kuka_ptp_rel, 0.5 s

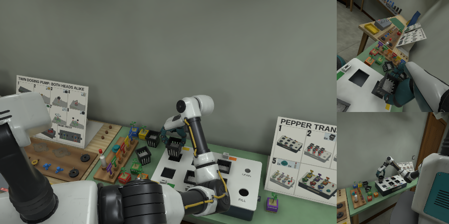R joints 27 36 101 70 -100 -42, 481 -317 171, 0 0 -100, 47 88 0, 51, tips 15 13 124, 24 79 125, 6 79 125, -10 42 56, -22 42 51. Torso joints 424. Base. Camera -351 -224 997, 78 -7 -63, -14 -99 -6

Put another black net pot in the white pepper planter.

PTP_REL {A1 -2.77, A2 -2.63, A3 -4.53, A4 -2.86, A5 2.66, A6 -7.41}
GRIP(36.7)
